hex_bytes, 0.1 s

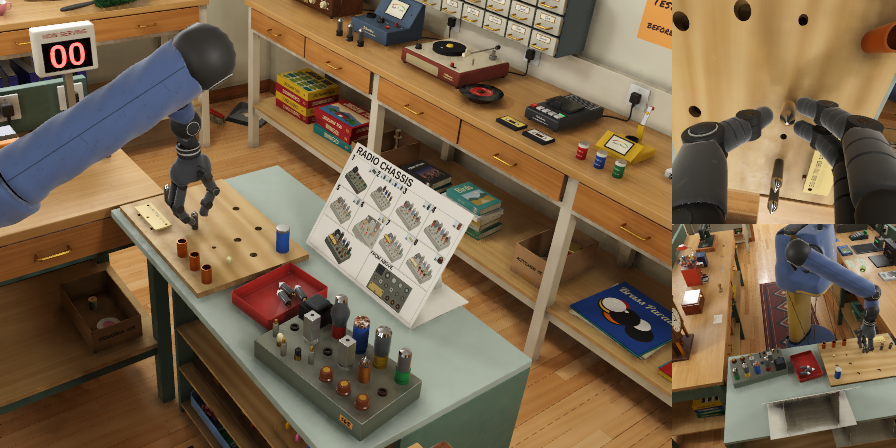R -303 1063 1708, 5 100 5, -76 7 -65, 25, tips 0 -24 176, 15 23 178, -15 23 178. Base. Camera 1127, 3 53 85, 100 -6 0

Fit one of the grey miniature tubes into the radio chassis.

800800800800800800DAD8008218008007DA7FF8007D5801800800800
